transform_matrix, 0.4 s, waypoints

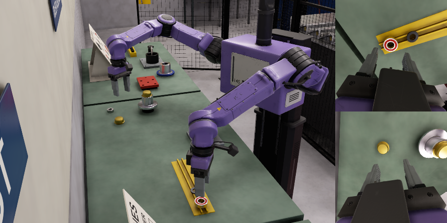R 507 -405 153, -1 1 -100, -98 -19 0, 55. L 625 265 82, 0 0 -100, -81 -58 0, 58. Base. Camera 1215 911 766, -53 -73 -44, -80 60 -4
right matrix: 0.192 -0.981 -0.005 0.507 -0.981 -0.192 0.013 -0.405 -0.013 0.003 -1.000 0.153; gripper: 0.055
left matrix: 0.580 -0.815 0.001 0.625 -0.815 -0.580 0.002 0.265 -0.001 -0.002 -1.000 0.082; gripper: 0.058
base: 0.000 0.000 0.000

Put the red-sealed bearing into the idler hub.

right matrix: 0.098 -0.995 -0.005 0.511 -0.995 -0.098 0.004 -0.536 -0.005 0.005 -1.000 0.108
left matrix: 0.580 -0.815 0.001 0.625 -0.815 -0.580 0.003 0.265 -0.002 -0.003 -1.000 0.082
